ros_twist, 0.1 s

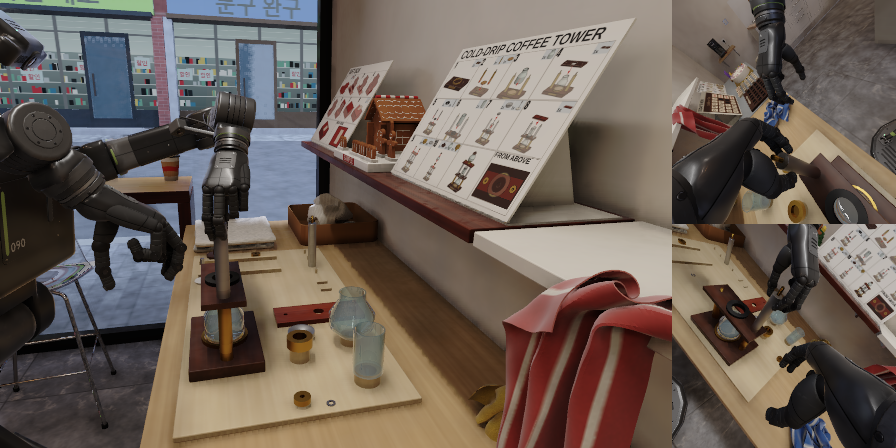R 362 -180 1034, 0 1 -100, 82 57 0, 63, tips 15 8 125, 24 85 126, 6 86 126, -10 40 66, -22 39 59. L 434 -14 1053, 0 1 -100, -5 100 1, 26, tips 14 -24 125, 25 -65 126, 6 -66 125, -10 -43 56, -22 -41 51. Base. Camera 642 -770 1281, 0 96 -27, 100 1 2

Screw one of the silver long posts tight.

right_twist: {linear: {x: 0.001, y: -0.004, z: -0.001}, angular: {x: 0.00, y: 0.00, z: 0.00}}
right_gripper: {position: 0.063}
right_thumb: {thumb_x: 0.000, thumb_y: 0.000, thumb_z: 0.000}
right_index: {index_x: 0.000, index_y: 0.000, index_z: 0.000}
right_middle: {middle_x: 0.000, middle_y: 0.000, middle_z: 0.000}
right_ring: {ring_x: 0.000, ring_y: 0.000, ring_z: 0.000}
right_little: {little_x: 0.000, little_y: 0.000, little_z: 0.000}
left_twist: {linear: {x: 0.001, y: -0.005, z: 0.001}, angular: {x: -0.02, y: -0.05, z: 1.74}}
left_gripper: {position: 0.030}
left_thumb: {thumb_x: 0.002, thumb_y: -0.015, thumb_z: 0.000}
left_index: {index_x: 0.000, index_y: 0.000, index_z: 0.000}
left_middle: {middle_x: 0.000, middle_y: 0.000, middle_z: 0.000}
left_ring: {ring_x: 0.000, ring_y: 0.013, ring_z: 0.012}
left_little: {little_x: 0.000, little_y: 0.000, little_z: 0.000}
cmd_vel: {linear: {x: 0.000, y: 0.000}, angular: {z: 0.00}}
